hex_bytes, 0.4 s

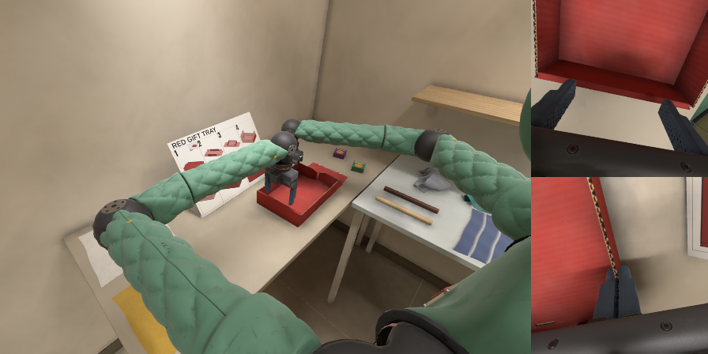R 119 649 957, -1 100 0, -76 -1 65, 2. L 71 604 740, 0 100 0, 77 0 -64, 98. Base. Camera 701, 2 58 82, 100 -3 0

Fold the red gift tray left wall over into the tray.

79B7E366E8057FD82BC148008008008008008001BE800800800
